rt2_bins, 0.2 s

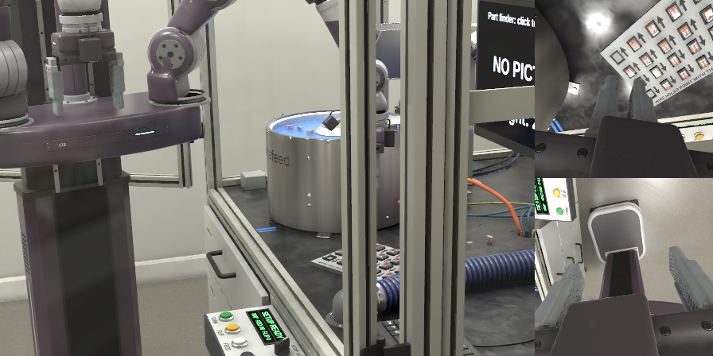R 337 -93 402, 0 0 -100, 0 -100 0, 94. L 306 512 158, 0 0 -100, 81 -59 0, 16. Base. Camera 1789 -535 673, -85 46 -27, 48 88 -4

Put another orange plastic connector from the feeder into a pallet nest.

0 128 128 128 128 128 128 0 126 129 138 127 128 156 210 128 128 128
